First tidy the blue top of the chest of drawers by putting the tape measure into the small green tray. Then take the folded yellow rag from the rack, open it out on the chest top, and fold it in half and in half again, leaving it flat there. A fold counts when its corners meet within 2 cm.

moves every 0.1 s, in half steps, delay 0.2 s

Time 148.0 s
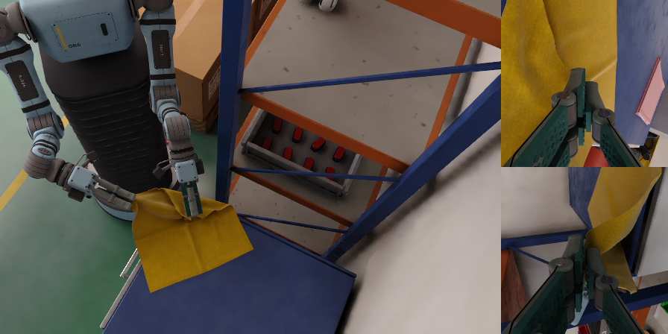C566 R444786347591529470474596512002e376806409 L487801346520562425517422440000e460802435

L501496498502502501510
L501492496504502501517
L499490496506504502500
L498488493506506502509
L498492493510506501500
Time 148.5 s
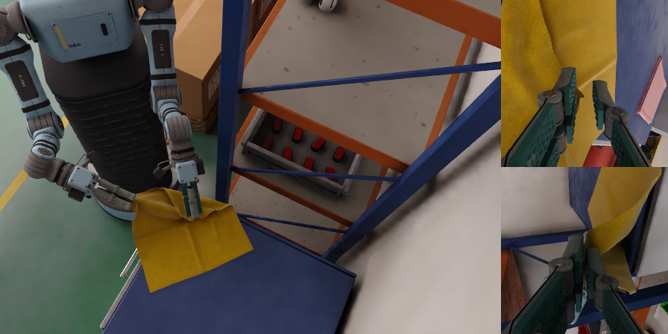C566 R444786347591529470474596512002e376806409 L487800346519564426517423438017e461801434

L499494496514506502500
L499496498518508503500
L499496498522508504500
L497498497524508504500
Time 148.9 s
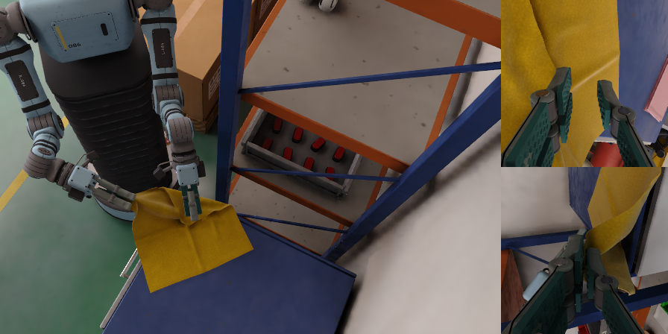C566 R444786347591529470474596512002e376806409 L486799344515571431514430430024e464794430

L497500497524508504500
L497502497522508504500
L497504497522508504500
L497508497524508504500
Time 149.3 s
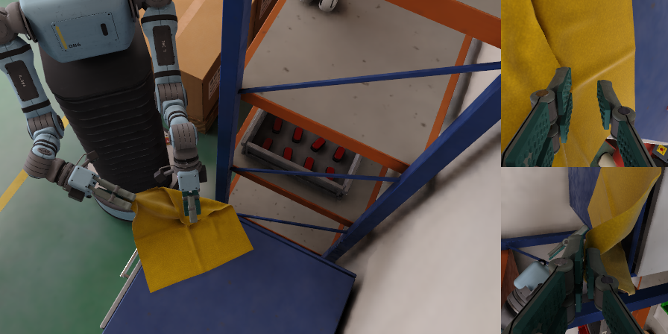C566 R444786347591529470474596512002e376806409 L486799344509581442512441420024e467787426

L497508497522508504500
L497506497518506503500
L498506499512504501500
hold
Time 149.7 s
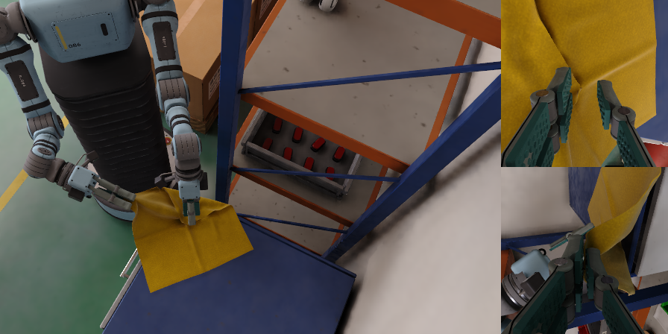C566 R444786347591529470474596512002e376806409 L485801343504590456509456411024e469775422

hold
hold
hold
L496500499504514493500
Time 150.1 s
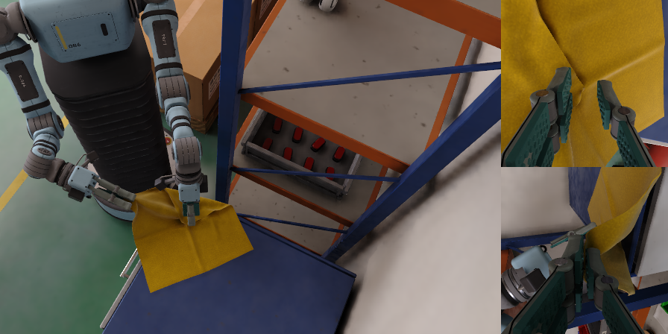C566 R444786347591529470474596512002e376806409 L485801343503591459508459409024e470771421

L493500496507532483503
L489498493512554472500
L486498490514570464504
L484498491515580459500
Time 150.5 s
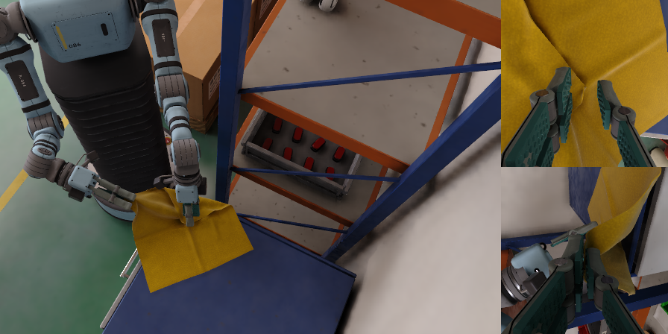C566 R444786347591529470474596512002e376806409 L484802342505593463485464408027e469766419

L485498494514582456500
L487500494514582456500
L489502495513578458504
L490502497515572460500
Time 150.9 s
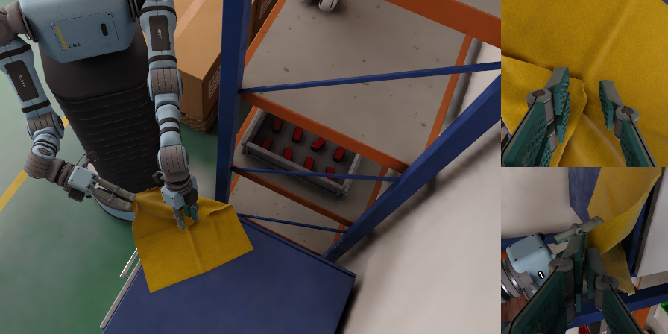C566 R444786347591529470474596512002e376806409 L481802340514594468429487431029e465757418

L494504498513560468500
L494508498507536481500
L496514499502514492500
L498520499
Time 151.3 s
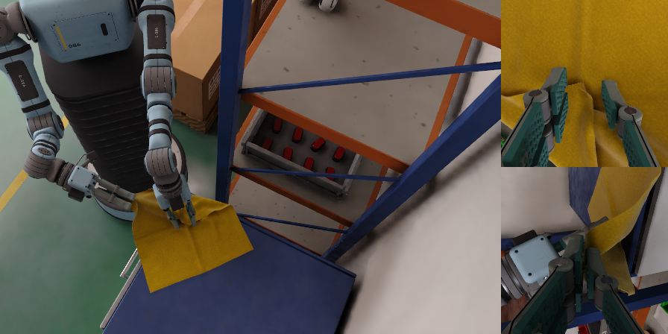C566 R444786347591529470474596512002e376806409 L479803340521592468406510467033e461758417

L500524500
L500520500
L500516500
hold
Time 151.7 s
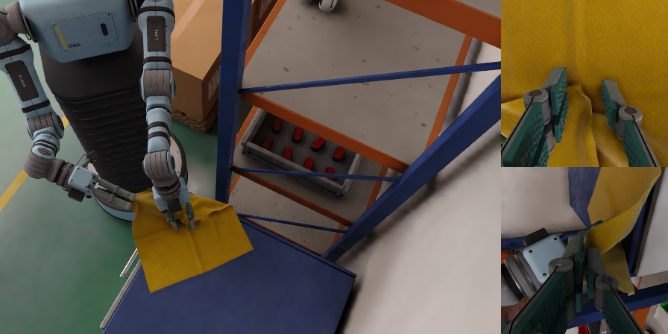C566 R444786347591529470474596512002e376806409 L479807340521592468406511468033e461760418

hold
hold
hold
L499500502500500500489
hold
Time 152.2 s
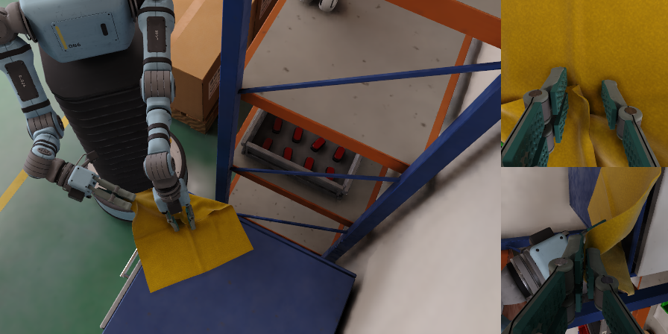C566 R444786347591529470474596512002e376806409 L479808340521592468406511468033e461761418

hold
hold
L498498501500500500490
hold
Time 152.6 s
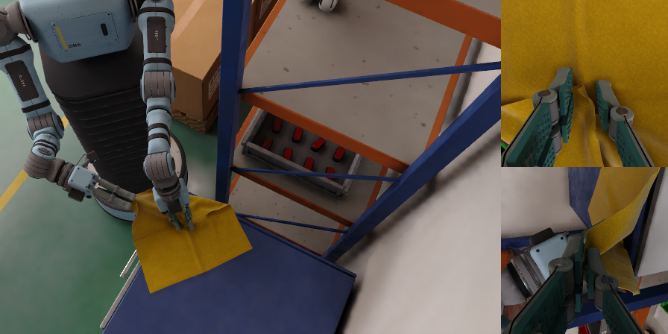C566 R444786347591529470474596512002e376806409 L479808340521592468406511468022e461762418

L499498502500500500493
L499500504500500500494
hold
L498500501500500500495
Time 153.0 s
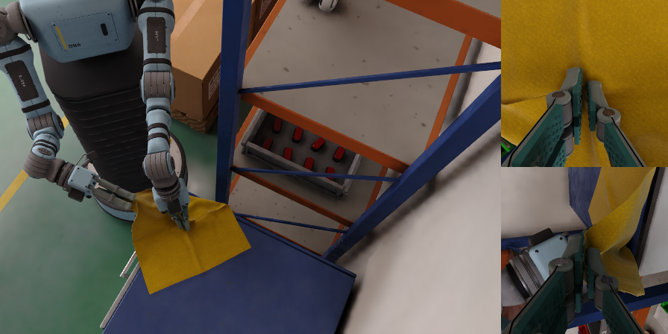C566 R444786347591529470474596512002e376806409 L479808340521592468406511468002e460763418

hold
hold
hold
hold
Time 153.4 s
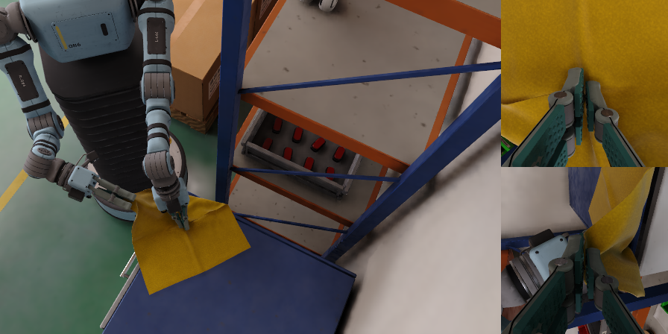C566 R444786347591529470474596512002e376806409 L479808340521592468406511468002e460764418

hold
L502496501
L501492502499498502500
L501488502498494506500
L501490502495486511500
L503492503487468525500
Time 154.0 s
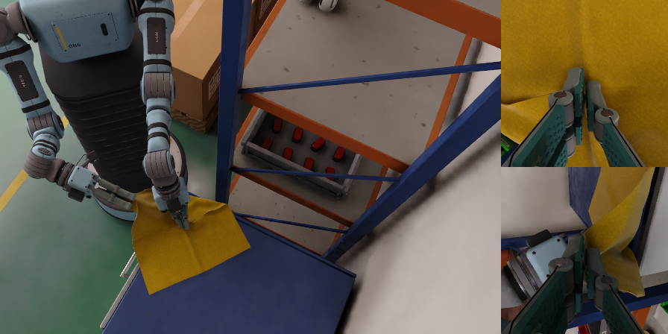C566 R444786347591529470474596512002e376806409 L479807340520592468406509466002e461764418

L507496504476448541500
L509500506471434554500
L509502506470430558500
L506504508470430558500
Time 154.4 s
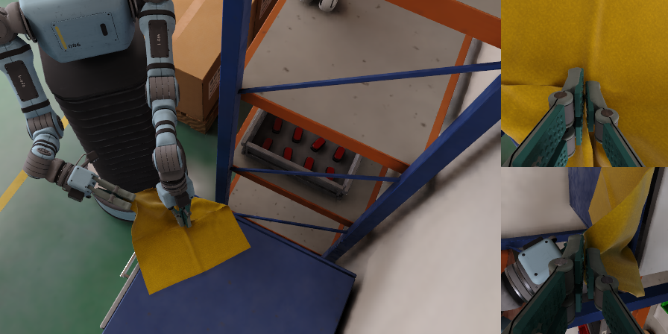C566 R443786346591529470474596512002e376806409 L479805341511591461419485443002e463770419

L504504507469430560500
L502504507470432558500
L500506506471438552500
L501510504477454537500
